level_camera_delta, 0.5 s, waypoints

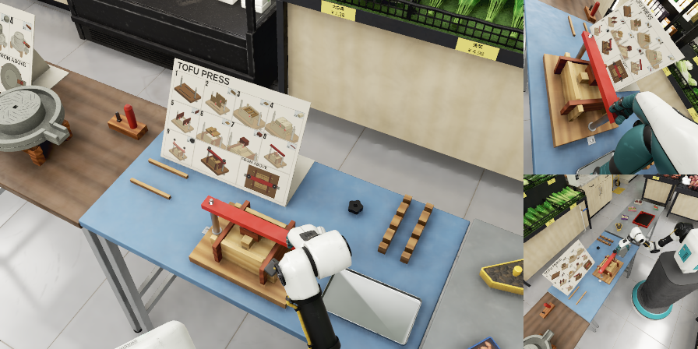R 39 1056 641, 0 100 2, -28 -2 96, 89, tips 15 -11 123, 22 100 126, 2 86 126, -10 40 66, -22 39 59. Base. Camera 1228, -3 76 65, 100 4 0

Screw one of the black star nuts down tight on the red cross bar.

R520506540498497500507t499500500i501504500m508529496r500500499l500500500 B501501502
